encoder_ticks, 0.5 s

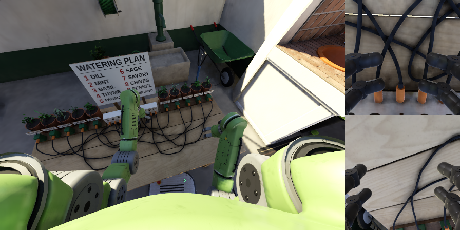R joints 17 -34 38 119 125 144 24, 354 -271 101, 21 -3 -98, 13 99 0, 90, tips 19 -53 147, 18 53 147, -18 53 147, -18 -53 147. L joints -1 1 31 83 114 155 39, 489 187 61, -3 0 -100, -23 97 1, 49, tips 19 34 134, 18 -30 131, -18 -30 131, -18 29 131. Torso joints 729. Base. Camera 102 -4 761, 53 -3 -85, -6 -100 0
2240,1659,2484,3400,3471,3689,2324,90,19,-53,147,18,53,147,-18,53,147,-18,-53,147,2032,2056,2397,2989,3346,3810,2492,49,19,34,134,18,-30,131,-18,-30,131,-18,29,131,729,0,0,2048

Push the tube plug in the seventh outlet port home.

2240,1659,2484,3401,3471,3689,2323,90,19,-53,147,18,53,147,-18,53,147,-18,-53,147,2034,2080,2380,2971,3359,3799,2499,34,19,28,130,18,-21,131,-18,-21,131,-18,19,131,729,0,0,2048
